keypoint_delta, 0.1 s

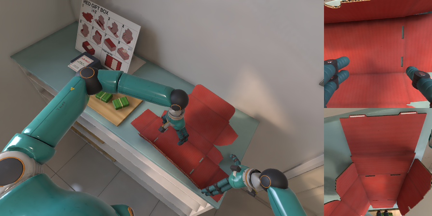R 275 760 216, -36 87 34, -68 0 -73, 126, tips 0 -95 132, 12 92 135, -12 101 129. L 98 743 382, 5 100 -1, -64 4 76, 89, tips 0 53 146, 12 -52 147, -12 -54 147. Base. Camera 1645, 5 82 56, 100 -7 0

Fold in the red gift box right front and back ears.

R498497504504505494504503495t500493493i500510493m500501499 L483492502531501506486497487t500500500i500500500m500501500 B500500500
